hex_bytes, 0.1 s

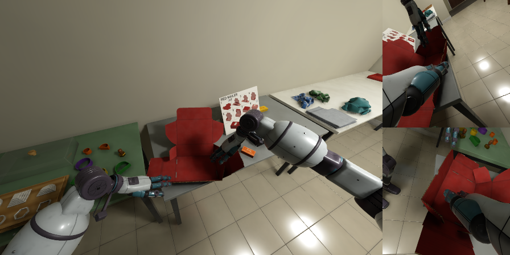R 240 598 413, 38 92 -4, -92 39 6, 33, tips 72 128 92, 38 177 119, 6 186 131. L -216 633 224, -5 100 -2, -86 -6 -52, 35, tips 72 -128 92, 37 -178 119, 6 -189 126. Base. Head 0 42. Camera 1515, 0 67 74, 100 0 0

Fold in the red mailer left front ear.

81786782D81A80A80CB5A80080080080080080080080080085F84E83B7FE8027AFB4B800800800800800800800800800800800800800800
